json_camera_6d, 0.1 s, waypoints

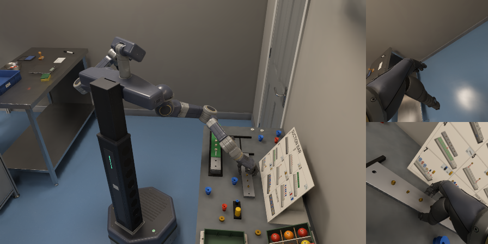R 351 281 1628, 3 83 56, 100 3 -9, 49, tips 15 15 125, 24 79 125, 6 80 125, -10 40 61, -21 39 55. L -450 -352 2224, 2 83 56, 0 56 -83, 96, tips 15 12 123, 21 -106 124, 4 -106 125, -13 -107 122, -28 -104 102. Base. Camera 2023, -2 -83 -56
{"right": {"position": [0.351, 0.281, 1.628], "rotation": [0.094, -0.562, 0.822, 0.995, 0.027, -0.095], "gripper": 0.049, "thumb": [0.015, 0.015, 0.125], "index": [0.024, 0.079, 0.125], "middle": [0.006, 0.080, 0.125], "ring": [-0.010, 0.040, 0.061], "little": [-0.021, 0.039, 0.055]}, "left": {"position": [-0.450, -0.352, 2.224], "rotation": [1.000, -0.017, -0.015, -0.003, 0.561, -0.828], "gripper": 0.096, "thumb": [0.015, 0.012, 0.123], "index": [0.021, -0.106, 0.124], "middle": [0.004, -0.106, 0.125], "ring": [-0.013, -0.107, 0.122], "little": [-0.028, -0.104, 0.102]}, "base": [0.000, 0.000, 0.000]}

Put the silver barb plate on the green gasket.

{"right": {"position": [0.350, 0.255, 1.611], "rotation": [0.088, -0.562, 0.822, 0.995, 0.018, -0.094], "gripper": 0.035, "thumb": [0.018, 0.054, 0.113], "index": [0.022, 0.058, 0.121], "middle": [0.006, 0.059, 0.119], "ring": [-0.010, 0.040, 0.059], "little": [-0.021, 0.040, 0.052]}, "left": {"position": [-0.450, -0.353, 2.224], "rotation": [1.000, -0.018, -0.016, -0.003, 0.560, -0.828], "gripper": 0.096, "thumb": [0.015, 0.012, 0.123], "index": [0.021, -0.106, 0.124], "middle": [0.004, -0.106, 0.125], "ring": [-0.013, -0.107, 0.122], "little": [-0.028, -0.104, 0.102]}, "base": [0.000, 0.001, 0.001]}
